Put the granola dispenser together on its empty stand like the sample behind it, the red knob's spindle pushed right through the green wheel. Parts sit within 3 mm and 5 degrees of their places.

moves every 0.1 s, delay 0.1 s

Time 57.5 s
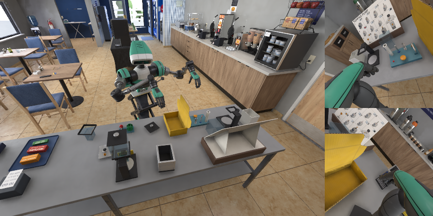C539 R496672483500600500556500417096t515488623i521606624m504606625r487607622l472604602e405660496 L583676570500600500443500582096t515512623i521394624m504394625r487393622l472396602e556684651

hold
Lt500501499i500498499
Lt500508497i500491496m500495498r500498499
Lt499515492i500484491m500490494r500492495l499495497
Lt500520487i500479485m500482487r500485490l499489492
Lt500517487i500483488m500482486r500483488l498483485
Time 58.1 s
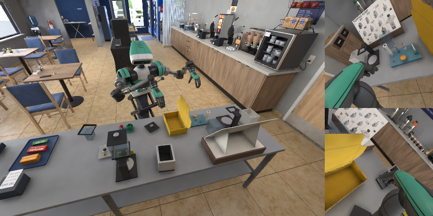C539 R496672483500600500556500417096t515488623i521606624m504606625r487607622l472604602e405660496 L583676570500600500443500582096t515520620i521388622m504389623r487390620l472395602e556684651

Lt500510491i500490490
Lt500505494i500495494m500493494r500492494
Li500498497m500497498r500494495l500496495
Li500501500m500500501r500498499l500498498
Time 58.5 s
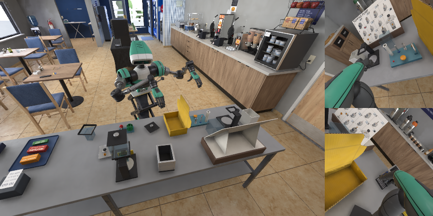C539 R496672483500600500556500417096t515488623i521606624m504606625r487607622l472604602e405660496 L583676570500600500443500582096t515536607i521371608m504371609r487373608l470379589e556684651

R493498499500501500500 L495496499500502500500t500495506i500508507m500506506r500505504l502505505e502494502
R482496496500503500500 L486490496500505500500t500489510i500512510m500512510r500511509e504486505
R466492492500505500500 L473481492500510500500t500492507i500501501m500502500r500505504l501502502e506481501
R452488489500507500500 L462474487500515500500t500484508i500508503m500505501r500505504l500502502e508480493
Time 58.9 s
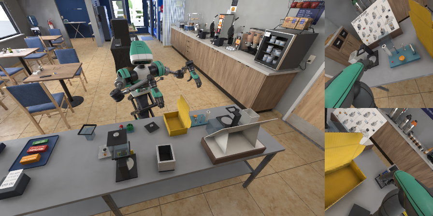C539 R494671483500600500555500416096t515488623i521606624m504606625r487607622l472604602e403661496 L581674569500600500446500584096t515531612i521377613m504376614r487376610l472382592e557681652

R441485487500508500500 L454472480500519500500t500500499i500503502m500503502e510478485
R436484485500509500500 L449473475500522500500i500503503m500503503e511483473
R434483484501509500500 L447477470499522501500t500505497i500500501m500502503e510487463
R434483483501509501500 L447481465499521501500e509488458
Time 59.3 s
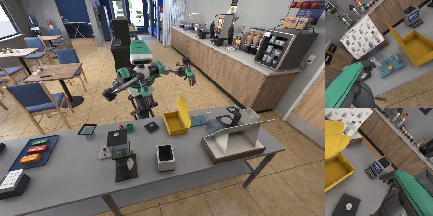C539 R471666478501600499546499411096t515488623i521606624m504606625r487607622l472604602e385659497 L563664562501600501468500595096t515525615i521382616m504380617r487381614l472384594e560673646

R434482483500510501500 L448487461499521501500t500499501e506489455
R434481483500510501500 L449493457500521501500t500494503i500505502m500503501
R434481484500510500500 L451503455500521501500t501481508i500512505m500507502
R434482485501509500500 L454512454499521500500t500500501i500499500m500499500
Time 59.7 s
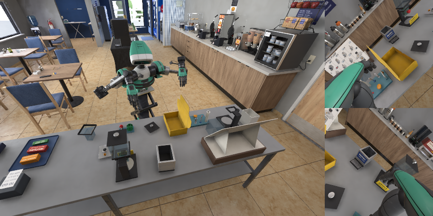C539 R444659471500600500533499406096t515488623i521606624m504606625r487607622l472604602e365657504 L542658547500600501498499600096t515524616i521383617m504382618r487381614l472384594e563669627

R438484486500509501500 L459522454499522500500t500505497m500497499
R445485486500508501500 L464529453499523500500t500510496
R456489488500507501500 L470537453499523501500t500504498
R468492492500505500500 L476543454499522501500
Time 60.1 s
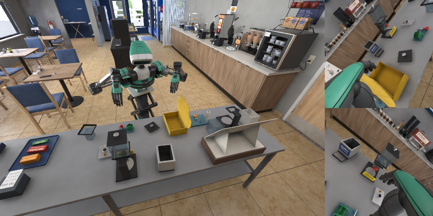C539 R419652465500600500521500402096t515488623i521606624m504606625r487607622l472604602e350654514 L525666528501600501529499596096t515523617i521383617m504382618r487381614l472384594e558672608

R481496496 L481544459499520501500
L484540466499518500500
L489532475499514500500
L493524482499509500500
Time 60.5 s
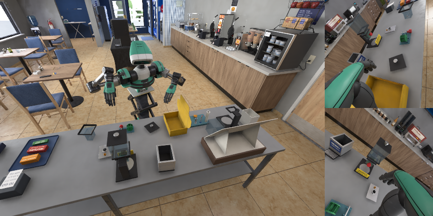C539 R410650463500600500517500401096t515488623i521606624m504606625r487607622l472604602e346653519 L516682511500600501555499583096t515524616i521382617m504381618r487381614l472384594e551679597

R500499500 L496515490499505500500
hold
hold
R500500501 L500500500
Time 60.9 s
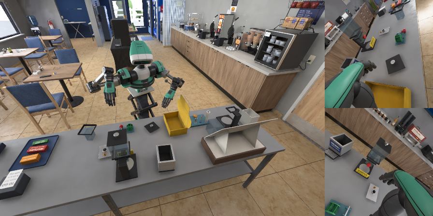C539 R410650462500600500516500401096t515488623i521606624m504606625r487607622l472604602e346653519 L514689506500600501563499578096t515524616i521382617m504381618r487381614l472384594e548681594

L500500500
B500498497
B500494490
B501488479
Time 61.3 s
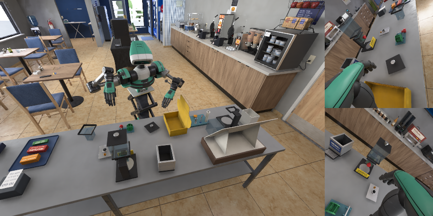C539 R410650463500600500516500401096t515488623i521606624m504606625r487607622l472604602e345653519 L513689506500600500563500578096t515524616i521382617m504381618r487381614l472384594e548682593

L498499499500500500500 B501482467
B501475457
B500470447
B500465439
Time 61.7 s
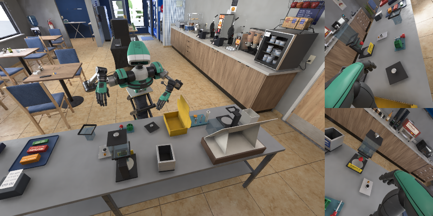C539 R392650462500600500508500400096t515488623i521606624m504606625r487607622l472604602e332653523 L499689496500600500569500572096t515524616i521382617m504381618r487381614l472384594e541682580

B500461431
B500457425
L498500500 B499455420
B499453417
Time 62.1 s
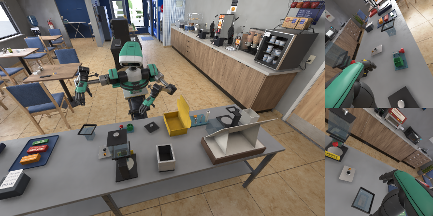C539 R351650464500600500489500401096t515488623i521606624m504606625r487607622l472604602e304653536 L463689478500600500582500558096t515524616i521382617m504381618r487381614l472384594e520682553

B499452416
B499452415
B499453417
B500455420
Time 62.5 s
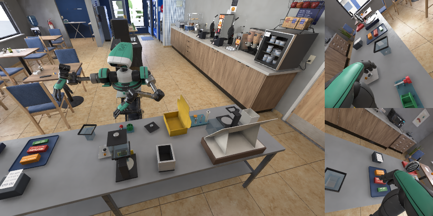C539 R302650479500600500466500406096t515488623i521606624m504606625r487607622l472604602e274653560 L414690466500600500593500537096t515524616i521382617m504381618r487381614l472384594e487682525

B500457425
B500461431
B500465439
B500470447
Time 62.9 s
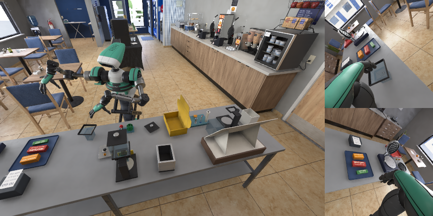C539 R262650502500600500446500416096t515488623i521606624m504606625r487607622l472604602e252653587 L368690465500600500599500516096t515524616i521382617m504381618r487381614l472384594e453682507

B500475456
B501481467
B501488478
B500494489
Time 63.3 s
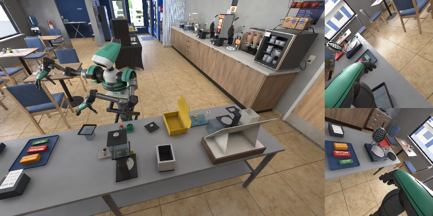C539 R240650520500600499436500423096t515488623i521606624m504606625r487607622l472604602e242653606 L341689470500600500600500503096t515524616i521382617m504381618r487381614l472384594e430682500

hold
hold
hold
hold
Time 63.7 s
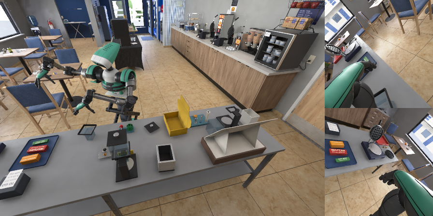C539 R238650523500600500434500425096t515488623i521606624m504606625r487607622l472604602e240653609 L337689470500600500600500501096t515524616i521382617m504381618r487381614l472384594e427682499

hold
hold
hold
L502505492
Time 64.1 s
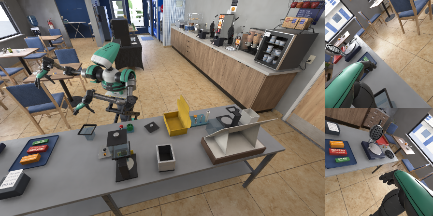C539 R238650523500600500434500425096t515488623i521606624m504606625r487607622l472604602e240653608 L337689470500600500600500501096t515524616i521382617m504381618r487381614l472384594e427682499

L503511483
L504519472
L505523464
L506524462
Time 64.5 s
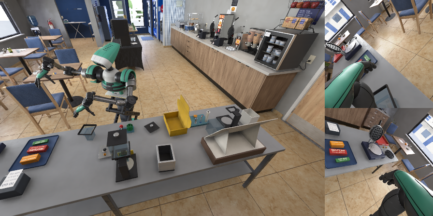C539 R238650523500600500434500425096t515488623i521606624m504606625r487607622l472604602e240653608 L338694464500600500600500501096t515524616i521382617m504381618r487381614l472384594e427682499

L506522465
L504517474
L503512482
L502505491
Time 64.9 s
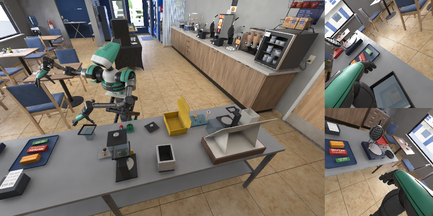C539 R238650523500600500434500425096t515488623i521606624m504606625r487607622l472604602e240653608 L340703450500600501600500501096t515524616i521382617m504381618r487381614l472384594e423682499

L501501497
hold
hold
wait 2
L500508500500501500500
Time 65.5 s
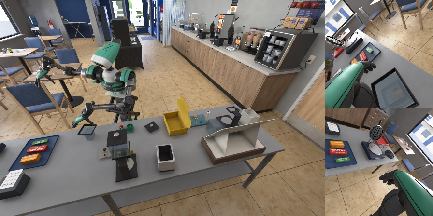C539 R238650523500600500434500425096t515488623i521606624m504606625r487607622l472604602e240653608 L341704448500600500600500501096t515524616i521382617m504381618r487381614l472384594e422682499

L500517500
L501523500
L501522500
L501519500
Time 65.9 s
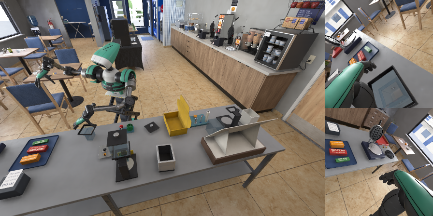C539 R238650523500600500434500425096t515488623i521606624m504606625r487607622l472604602e240653608 L341710448500600500600500500096t515524616i521382617m504381618r487381614l472384594e423684500

L500516501t500499501i500503502m500503502r500504502l500503502
L500509500t500495503i500505503m500505503r500506504l500505504
L501504500i500506504l500505504
Lt500496502i500505503m500505503r500505503l500505504
